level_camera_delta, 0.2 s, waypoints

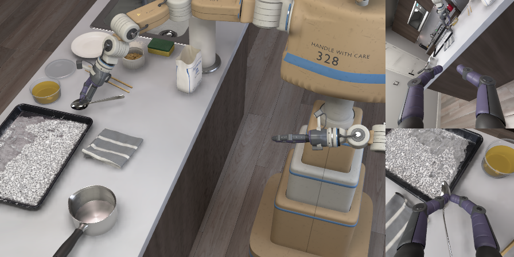R -411 1242 1389, -57 79 -21, -21 10 97, 0, tips 0 -6 144, 0 7 143. L 234 1206 1154, -96 20 18, 27 75 60, 28, tips 0 22 146, 0 -22 147. Camera 2239, -2 71 71, 100 2 0

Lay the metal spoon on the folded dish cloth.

R516501466494500497500t500515491i500477487 L500500500500500500501t500500500i500500500
